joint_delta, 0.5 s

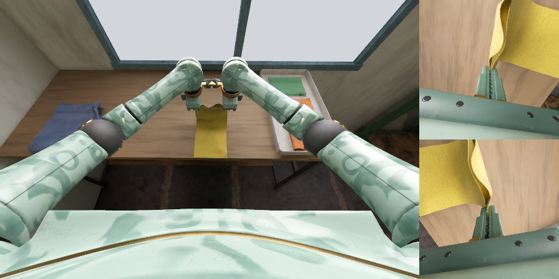R joints 56 11 -57 75 70 -107 -8, 564 -70 910, 26 2 -96, 96 0 26, 3. L joints 56 8 -56 72 68 -107 -9, 566 56 910, 27 -2 -96, -96 1 -27, 2. Torso joints 388. Base. Head 0 60. Camera 116 0 1408, 50 0 -87, 0 -100 0

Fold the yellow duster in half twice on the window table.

R427565467696407492603498 L424567465699412487603498
